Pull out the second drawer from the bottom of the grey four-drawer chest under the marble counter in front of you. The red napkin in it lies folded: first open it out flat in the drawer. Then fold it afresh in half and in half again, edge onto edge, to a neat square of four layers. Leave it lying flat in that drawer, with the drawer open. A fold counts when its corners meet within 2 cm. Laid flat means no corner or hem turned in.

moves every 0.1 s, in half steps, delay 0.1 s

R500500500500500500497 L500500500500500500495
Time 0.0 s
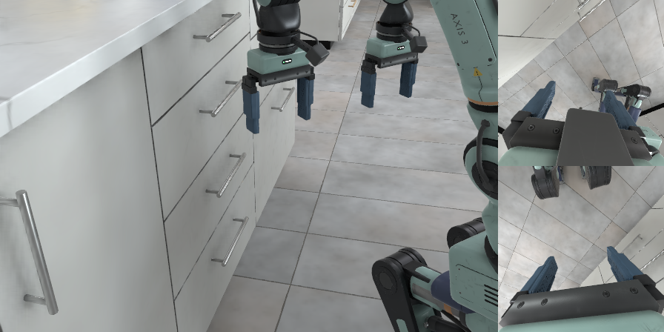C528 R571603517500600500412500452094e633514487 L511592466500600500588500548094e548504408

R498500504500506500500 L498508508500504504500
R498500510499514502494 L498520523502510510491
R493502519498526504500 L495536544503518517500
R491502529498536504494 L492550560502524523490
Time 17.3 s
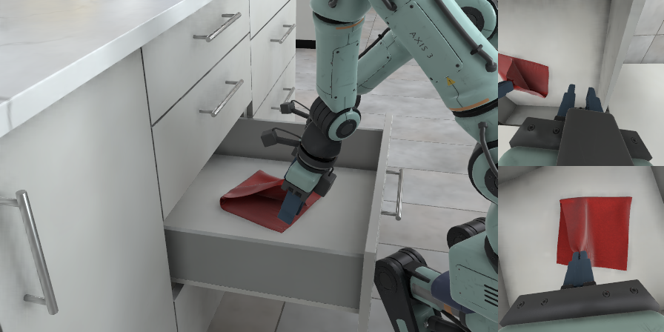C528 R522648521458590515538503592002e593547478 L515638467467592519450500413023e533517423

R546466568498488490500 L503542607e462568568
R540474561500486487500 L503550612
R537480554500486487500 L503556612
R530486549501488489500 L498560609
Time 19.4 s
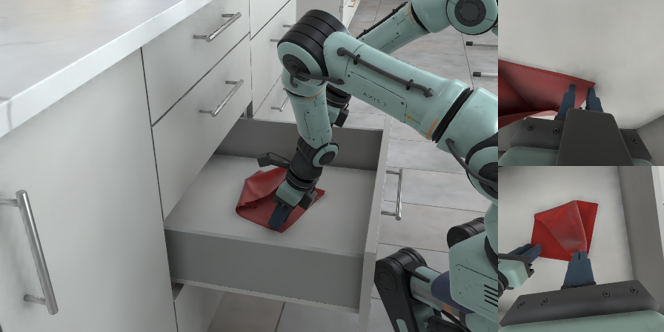C528 R533642540464593510528500596002e599548489 L511671505465591521450500414023e524555452

L500500500500500500497
hold
hold
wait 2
L500502500
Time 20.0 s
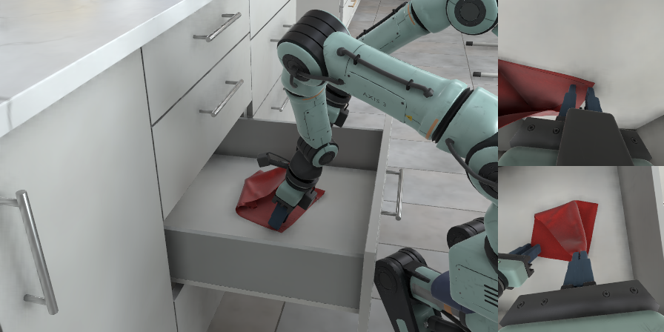C528 R533642540464593510528500596002e599548489 L511671505465591521450500414020e524554452

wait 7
L500502500500500500493
hold
L500502500499500502500
L500500500499500502495
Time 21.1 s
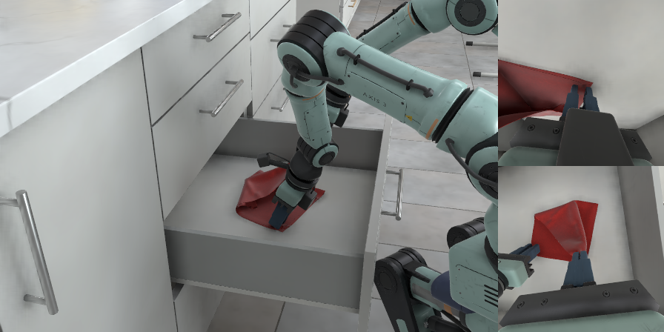C528 R533642540464593510528500596002e599548489 L511671505465591521450500414014e524555452

hold
L500502500500500500497
hold
L500502500500500500497
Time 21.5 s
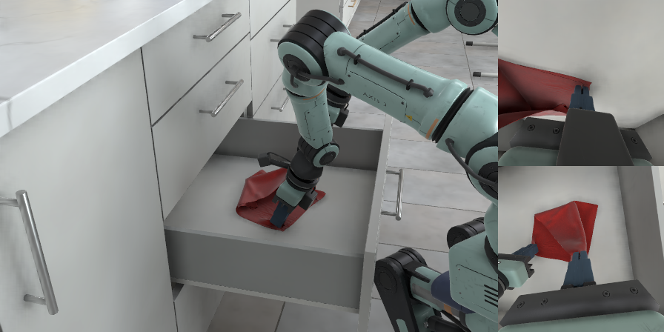C528 R533642540464593510528500596002e599548489 L511671505464591520449499414002e524555452

hold
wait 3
L506470507
L510438511
L515408516
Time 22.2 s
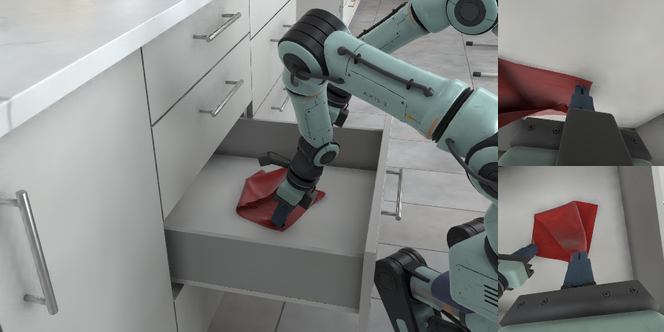C528 R533642540464593510528500596002e599548489 L512667506464591520450500414001e525552452

L515408511
L510434507
hold
hold
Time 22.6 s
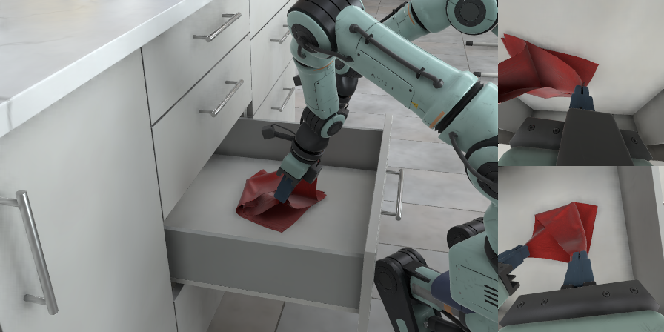C528 R533642540464593510528500596002e599548489 L514654507464591520450499414001e528542449

L500498500
hold
hold
hold
R505480503501500503500 L505488485500496500500
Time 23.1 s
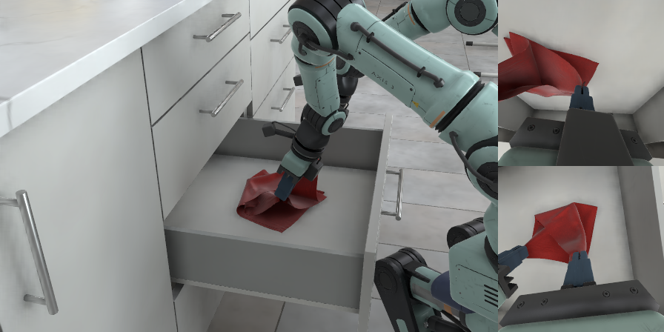C528 R533642540464593510528500596002e599548489 L514654507464591520450499414001e528542449

R514458504504500506500 L510474469500494500500
R523430508507500510500 L516448450500492500500
R527416508508500512500 L520426439500490500500
R528414511506500511500 L519410436500488500500
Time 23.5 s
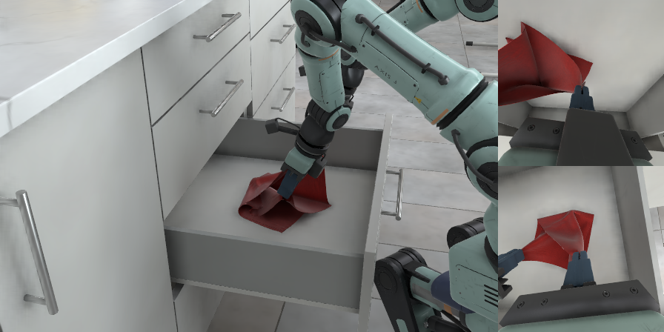C528 R536633541460591513528499596002e604539489 L516647500464591519453500412001e529534444

R524420509506500511500 L516400437500488500500
R523428508505500509500 L513398442500490500500
R523430508505500509500 L514394447500492500500
R521430507506500507500 L513394449499492502500
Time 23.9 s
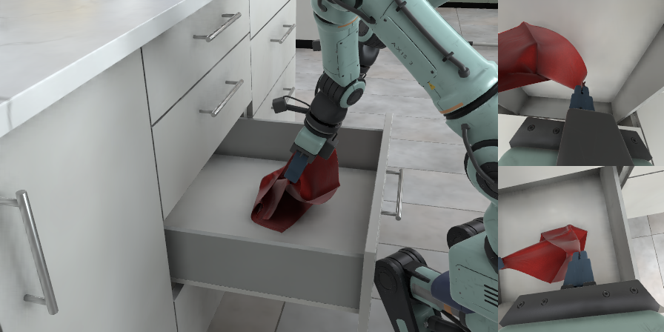C528 R540620543454588516528497596002e612529488 L519630490462591518458500409001e535519432

R520428509505502509500 L512394450499492502500
R521428507505500509500 L513396449499490502500
R523422508505500509500 L515396449502490501500
R524420509505500509500 L515396448502490501500
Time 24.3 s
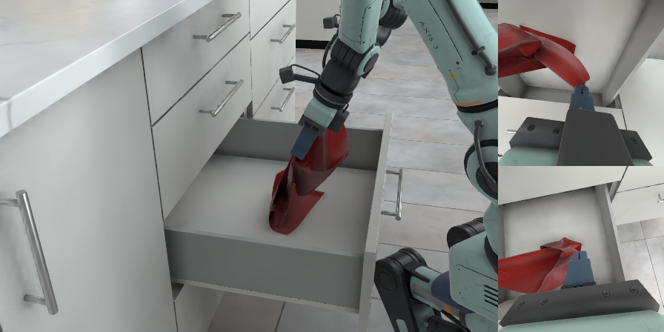C528 R544607544450585518529496596002e619521486 L522612482461591516463500407001e545508418

R524418509505502509500 L515396448502490501500
R523416508507500510500 L516396446500490500500
R523412506507500510500 L516394446499492502500
R522408506507500510500 L516394450499492502500
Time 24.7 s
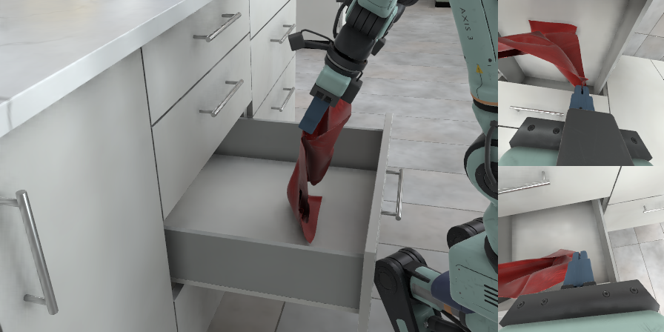C528 R548593546446581522529494595002e627514484 L524594473459590515468501405001e557500402

R520404505504500511500 L516394457499494502500e560486422
R518410504503500508500 L515400467500494500500
R514416502503500508500 L513412477498496499500
R511432501 L511432485
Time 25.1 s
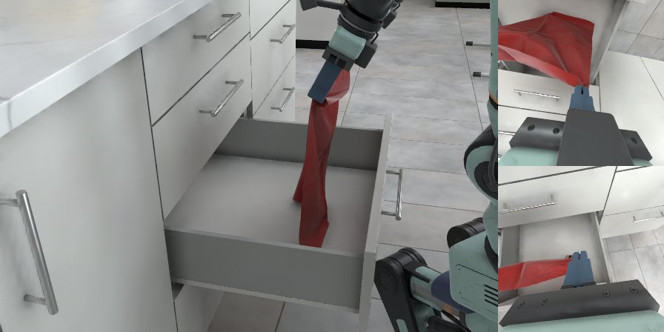C528 R551579546442578523530494595002e633510482 L527579467458590513471501404001e565499392

R504448500 L506452492497498501500
R504470502 L503472497
R500486500 L501488498
hold
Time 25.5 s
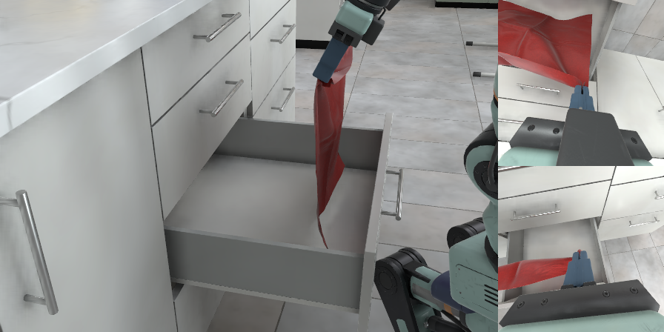C528 R552571546441577524530494595002e637508480 L528571465458590512472500404001e567499387

hold
hold
hold
hold
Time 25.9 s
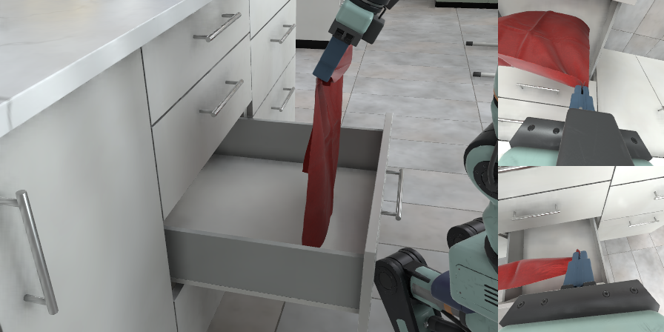C528 R552570546440577524530494595002e637508480 L528571465458590512472500404001e567499387

hold
hold
hold
hold
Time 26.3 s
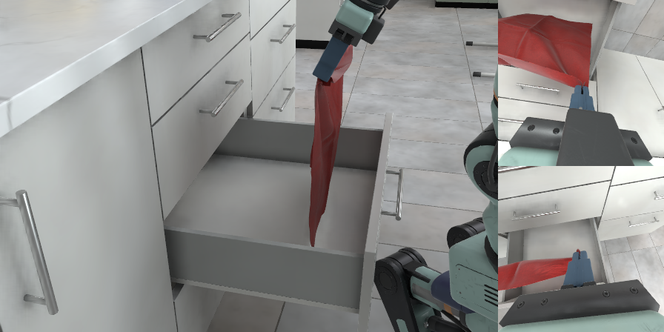C528 R552570546441577524530494595002e637508480 L528571465458590512472500404001e567499387

hold
hold
hold
hold
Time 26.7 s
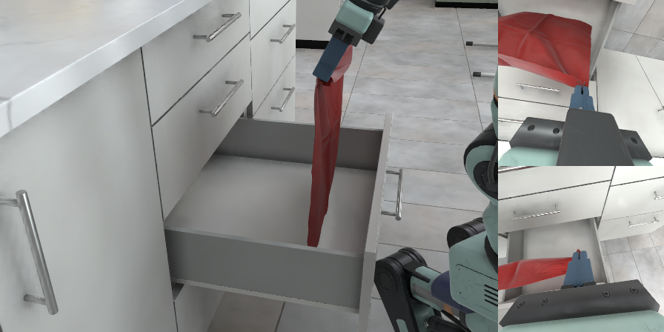C528 R552570546441577524530494595002e637508480 L528571465458590512472500404001e567499387

hold
hold
hold
hold
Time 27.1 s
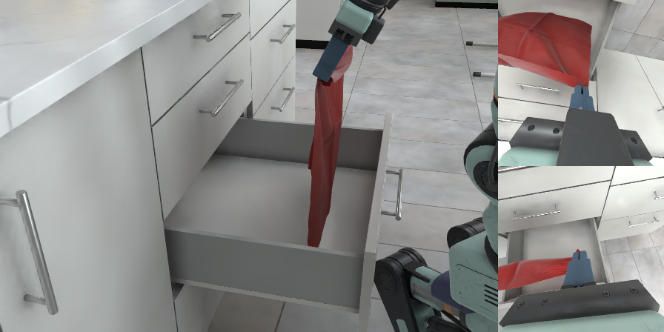C528 R552570546441577524530494595002e637508480 L528571465458590512472500404001e567499387

hold
hold
hold
hold
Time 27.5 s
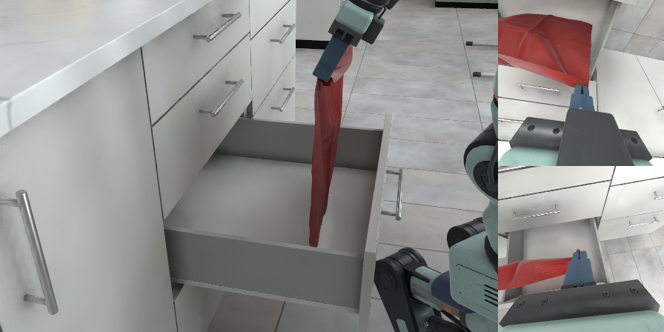C528 R552570546441577524530494595002e637508480 L528571465458590512472500404001e567499387

hold
hold
hold
hold
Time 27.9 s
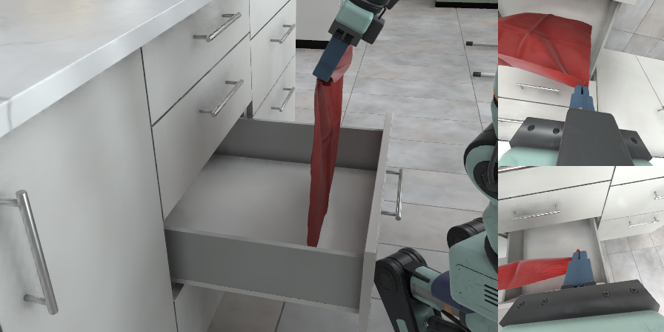C528 R552570546441577524530494595002e637508480 L528571465458590512472500404001e567499387

hold
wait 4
R489500504502500501500 L490500502502500501500
R439500518508502506500 L443500518503500508500
R377500538514502513500 L384500537506500516500
